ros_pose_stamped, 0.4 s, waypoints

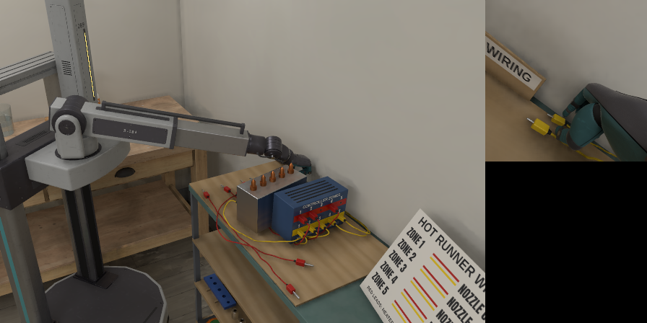R 755 469 886, 13 16 -98, 62 76 20, 7, tips 15 29 122, 15 66 123, 7 36 86, -8 31 78, -18 32 70. Base. Camera 1206 -1182 1884, -35 80 -48, 92 40 1
pose: {position: {x: 0.7551, y: 0.4688, z: 0.8859}, orientation: {x: 0.333, y: 0.937, z: 0.096, w: 0.034}}
gripper: {position: 0.0070}
thumb: {thumb_x: 0.0146, thumb_y: 0.0292, thumb_z: 0.1222}
index: {index_x: 0.0152, index_y: 0.0661, index_z: 0.1227}
middle: {middle_x: 0.0065, middle_y: 0.0363, middle_z: 0.0865}
ring: {ring_x: -0.0085, ring_y: 0.0315, ring_z: 0.0783}
little: {little_x: -0.0180, little_y: 0.0323, little_z: 0.0701}
base: {forward: 0.0000, left: 0.0000, turn_left: 0.000}

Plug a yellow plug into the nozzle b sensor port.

pose: {position: {x: 0.7551, y: 0.4690, z: 0.8787}, orientation: {x: 0.333, y: 0.938, z: 0.096, w: 0.035}}
thumb: {thumb_x: 0.0144, thumb_y: 0.0296, thumb_z: 0.1216}
index: {index_x: 0.0151, index_y: 0.0668, index_z: 0.1230}
middle: {middle_x: 0.0065, middle_y: 0.0366, middle_z: 0.0863}
ring: {ring_x: -0.0085, ring_y: 0.0314, ring_z: 0.0780}
little: {little_x: -0.0178, little_y: 0.0324, little_z: 0.0702}
base: {forward: -0.0001, left: 0.0000, turn_left: 0.000}
